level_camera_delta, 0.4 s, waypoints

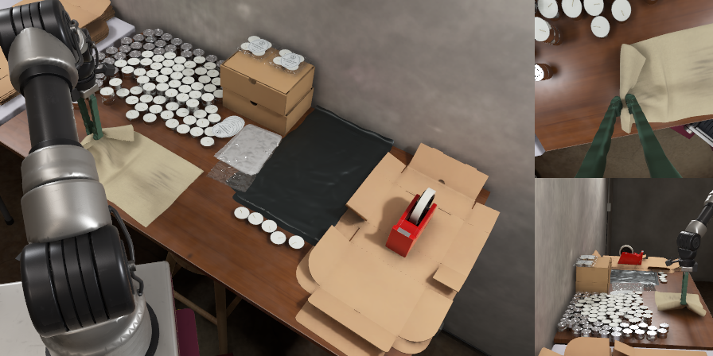R -383 973 972, 0 100 -1, 83 -1 -56, 7. Camera 1042, 5 76 65, 100 -7 0

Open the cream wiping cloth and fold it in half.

R487542508501501500499
